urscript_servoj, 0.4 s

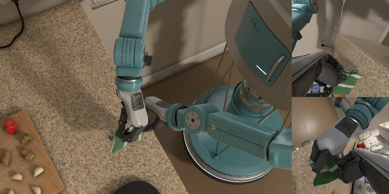R joints 84 7 -65 68 73 -64 -46, 602 58 1041, 44 -1 -90, -4 100 -3, 1, tips 16 41 123, 21 56 124, 4 56 125. L joints 119 30 -128 105 61 -15 2, 550 53 1003, 56 -1 -83, -3 100 -3, 1, tips 15 -39 123, 21 -54 125, 4 -57 124. Torso joints 317. Camera 788 434 2094, -24 -37 -90, -88 47 4
servoj([1.4651, 0.1232, -1.1414, 1.1945, 1.2761, -1.1091, -0.8036]) # right
rq_move(253) # right
set_thumb([0.016, 0.041, 0.123]) # right
set_index([0.021, 0.056, 0.124]) # right
set_middle([0.004, 0.056, 0.125]) # right
servoj([2.0694, 0.5222, -2.2289, 1.8346, 1.0728, -0.2619, 0.0348]) # left
rq_move(252) # left
set_thumb([0.015, -0.039, 0.123]) # left
set_index([0.021, -0.054, 0.125]) # left
set_middle([0.004, -0.057, 0.124]) # left
set_torso([0.317])

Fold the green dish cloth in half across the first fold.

servoj([1.5061, 0.0352, -1.0902, 0.9591, 1.4185, -1.2098, -0.8954]) # right
rq_move(255) # right
set_thumb([0.016, 0.045, 0.121]) # right
set_index([0.021, 0.054, 0.123]) # right
set_middle([0.004, 0.055, 0.124]) # right
servoj([2.0895, 0.4986, -2.1853, 1.7213, 1.8718, -0.3705, -0.6251]) # left
rq_move(255) # left
set_thumb([0.016, -0.045, 0.121]) # left
set_index([0.021, -0.049, 0.123]) # left
set_middle([0.004, -0.056, 0.124]) # left
